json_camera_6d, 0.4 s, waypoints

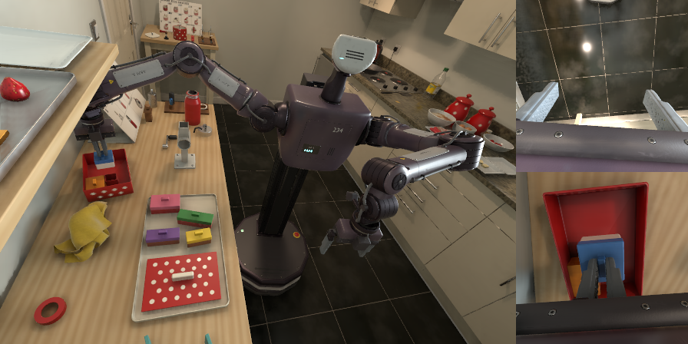R -562 -72 871, -17 74 65, 88 -19 44, 9. L 250 232 712, -17 73 66, 99 11 13, 110. Base. Camera 739, 17 -73 -66
{"right": {"position": [-0.562, -0.072, 0.871], "rotation": [-0.449, -0.647, 0.616, 0.877, -0.187, 0.443], "gripper": 0.009}, "left": {"position": [0.250, 0.232, 0.712], "rotation": [-0.023, -0.671, 0.741, 0.985, 0.109, 0.130], "gripper": 0.110}, "base": [0.000, 0.000, 0.000]}

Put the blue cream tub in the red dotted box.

{"right": {"position": [-0.565, -0.069, 0.871], "rotation": [-0.438, -0.654, 0.616, 0.883, -0.182, 0.433], "gripper": 0.000}, "left": {"position": [0.249, 0.231, 0.712], "rotation": [-0.024, -0.670, 0.742, 0.985, 0.110, 0.131], "gripper": 0.110}, "base": [0.000, 0.000, 0.001]}
